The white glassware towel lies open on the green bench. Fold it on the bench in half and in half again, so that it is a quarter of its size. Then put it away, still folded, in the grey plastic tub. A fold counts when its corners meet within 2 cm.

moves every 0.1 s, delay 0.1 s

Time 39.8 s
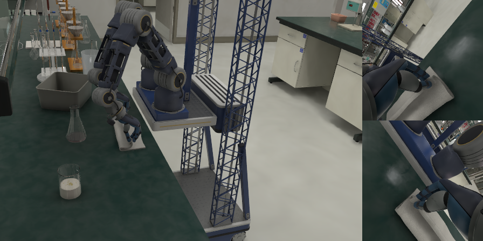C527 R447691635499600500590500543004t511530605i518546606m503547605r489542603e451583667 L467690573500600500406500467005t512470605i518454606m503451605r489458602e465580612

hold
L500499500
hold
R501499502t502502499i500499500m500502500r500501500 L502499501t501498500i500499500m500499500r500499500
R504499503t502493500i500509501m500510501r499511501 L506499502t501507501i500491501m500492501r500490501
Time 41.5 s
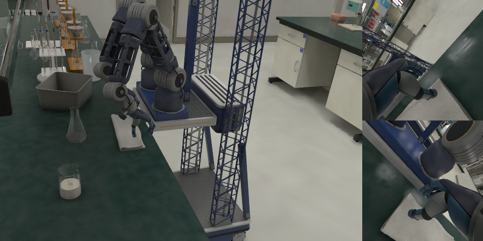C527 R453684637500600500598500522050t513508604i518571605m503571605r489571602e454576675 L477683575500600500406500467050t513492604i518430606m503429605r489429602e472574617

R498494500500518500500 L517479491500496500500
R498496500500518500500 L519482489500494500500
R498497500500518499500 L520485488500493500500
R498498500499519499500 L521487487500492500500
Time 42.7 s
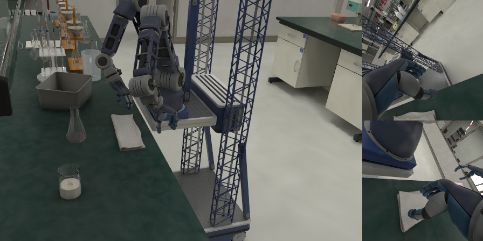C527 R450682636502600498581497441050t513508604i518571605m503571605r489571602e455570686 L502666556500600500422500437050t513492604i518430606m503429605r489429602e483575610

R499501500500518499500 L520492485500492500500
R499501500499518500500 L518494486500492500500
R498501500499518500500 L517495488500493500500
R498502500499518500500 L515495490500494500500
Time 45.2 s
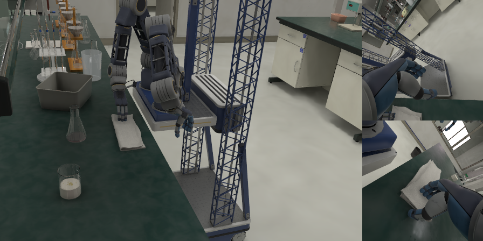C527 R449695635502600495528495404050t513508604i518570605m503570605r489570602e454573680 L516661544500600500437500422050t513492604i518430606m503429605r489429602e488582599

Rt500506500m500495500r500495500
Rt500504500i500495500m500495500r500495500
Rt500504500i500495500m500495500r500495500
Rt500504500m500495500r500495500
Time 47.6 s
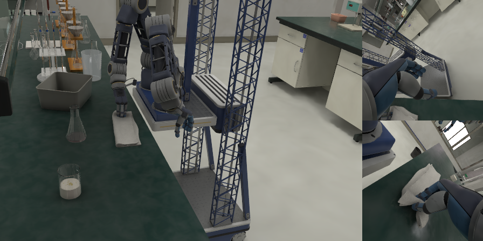C527 R449693635501600495528495404007t512525606i518543606m503546605r489539603e455572683 L517661544500600500437500422050t513492604i518430606m503429605r489429602e488582599

Rt507546471i497474485m501487493
hold
Rt507544471
Ri497472484m502487493
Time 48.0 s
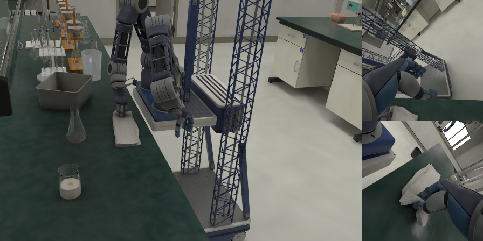C527 R449693635501600495528495404004t513529605i518544606m502545605r489540603e455572683 L516661544500600500437500422050t513492604i518430606m503429605r489429602e488582599

hold
Rt507544472
hold
hold
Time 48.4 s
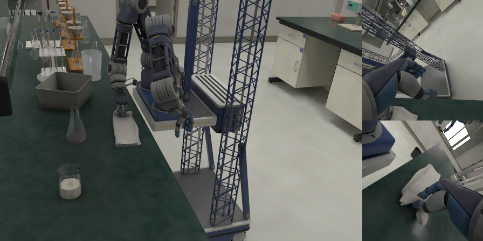C527 R449693635501600495528495404004t514529605i518545606m507546605r489539603e455572683 L516661544500600500437500422050t513492604i518430606m503429605r489429602e488582599

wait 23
R502488496
R504476489500501500500
R507473478501501501500
R509475469501501501500
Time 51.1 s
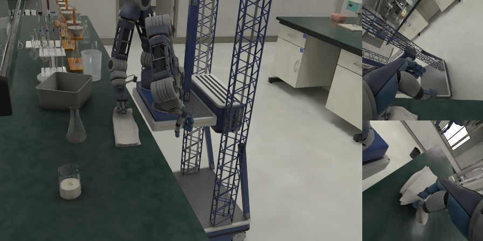C527 R450687632501600495527495404004t514529605i518545606m507546605r490539603e458569687 L517661544500600500437500422050t513492604i518430606m503429605r489429602e488582599

R511480463501502500500
R512486460501502500500
R512492458
R512496457501501501500
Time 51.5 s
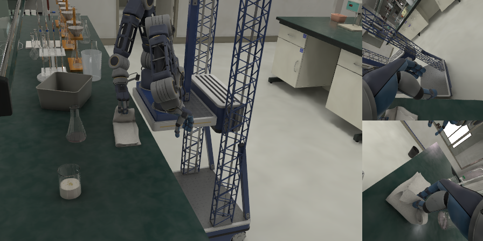C527 R454679615501600497526497403004t514529605i518545606m507546605r490539603e462568687 L516661544500600500437500422050t513492604i518430606m503429605r489429602e488582599

R512502457501502501500
R512507459501502500500
R511513464501501500500
R509517469
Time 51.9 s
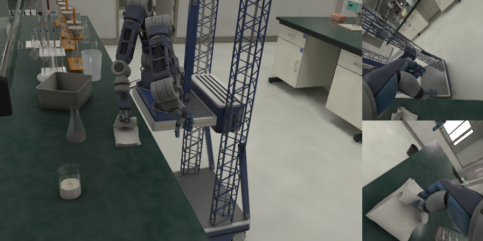C527 R459683594500600500523500403004t514529605i518545606m507546605r490539603e462576672 L516661544500600500437500422050t513492604i518430606m503429605r489429602e488582599

R506519480500501500500
R503517490
R501509497
R500503500
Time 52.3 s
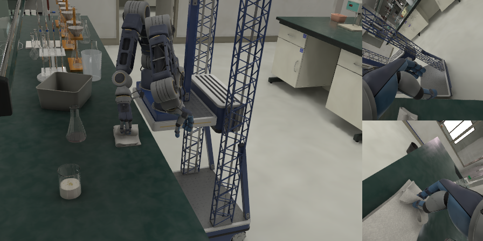C527 R460690588500600500523500403004t514529605i518545606m507546605r490539603e460581665 L516661544500600500437500422050t513492604i518430606m503429605r489429602e488582599

hold
hold
R501498499
R502498496
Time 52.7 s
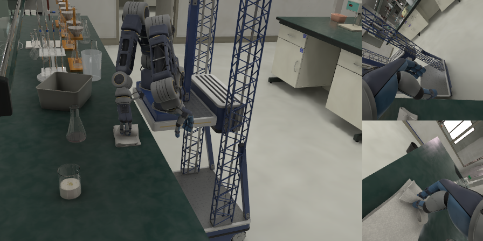C527 R460690588500600500523500403004t514529605i518545606m507546605r490539603e459582665 L517661544500600500438500422050t513492604i518430606m503429605r489429602e488582599

R502499496
R501500497
R501499499
hold
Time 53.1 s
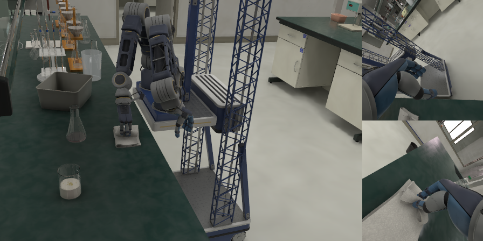C527 R460690586500600500523500403004t514529605i518545606m507546605r490539603e460582664 L516661544500600500437500422050t513492604i518430606m503429605r489429602e488582599

hold
hold
R500496506
R498491510
R497485512
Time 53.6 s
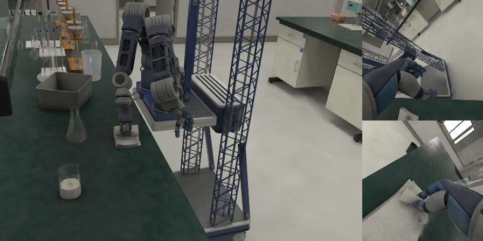C527 R460689587500600500523500403004t514529605i518545606m507546605r490539603e460581666 L516661544500600500437500422050t513492604i518430606m503429605r489429602e488582599

R498481511
R500480506
R501483501
R501488497
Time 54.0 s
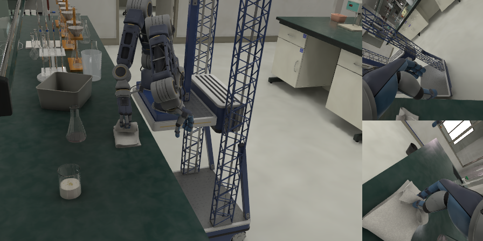C527 R459682590500600500523500403004t514529605i518545606m507546605r490539603e463577670 L517661544500600500437500422050t513492604i518430606m503429605r489429602e488582599

R502493495
R502496497
hold
hold
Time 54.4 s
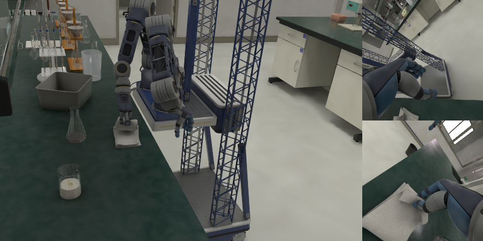C527 R460679589500600500523500403004t514529605i518545606m507546605r490539603e465576670 L516661544500600500437500422050t513492604i518430606m503429605r489429602e488582599

R500499501
hold
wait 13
R501499498
R502500496
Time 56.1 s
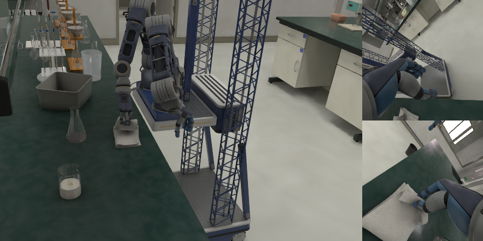C527 R460679589500600500523500403004t514529605i518545606m507546605r490539603e465576671 L517661544500600500437500422050t513492604i518430606m503429605r489429602e488582599

R502505495
R502511495
R502516495
R503518495e495511487
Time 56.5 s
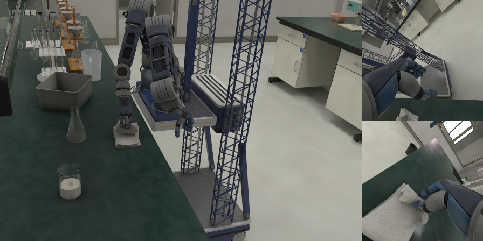C527 R460682586500600500523500403004t514529605i518545606m507546605r490539603e465578668 L516661544500600500437500422050t513492604i518430606m503429605r489429602e488582599

R503517496e495511488
R502514497e492509491
R500508499
hold
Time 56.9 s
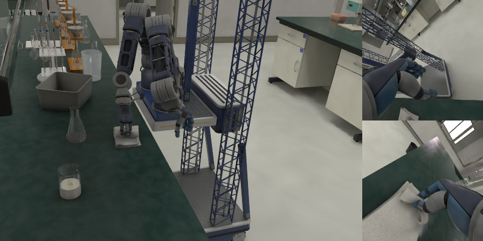C527 R461690584500600500523500403004t514529605i518545606m507546605r490539603e461583663 L516661544500600500437500422050t513492604i518430606m503429605r489429602e488582599

hold
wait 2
R501498499t505539477i497476487m497489494r499503500
R502498497t501515494i499498498m497504499r498515502
R502498495t499481501i500526501m499526501r498534501
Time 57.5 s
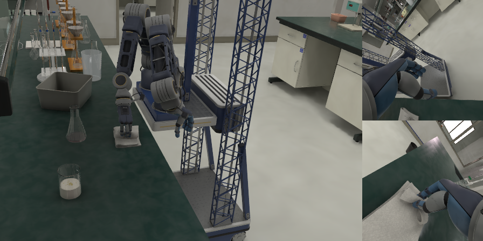C527 R461690583500600500523500403004t514529605i518545606m506546605r489540603e461583662 L517661544500600500437500422050t513492604i518430606m503429605r489429602e488582599

R503498493t499469500i499530500m499528501r499536499
R504497491t500464499i499530498m499523500r501524498
R504497490t500481498i500516497m499514498r502512498
R504495490t500494499
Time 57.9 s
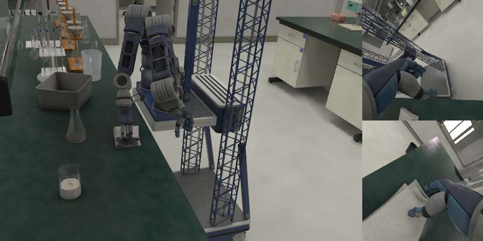C527 R462689580500600500523500403059t512503606i517575607m504574607r488577603e463584661 L517661544500600500437500422050t513492604i518430606m503429605r489429602e488582599

R503493491501500501500t500501500i500501500m500503499r501502499
R502489494506500502500t500501500
R502487498512500503500
R501487500514500504500
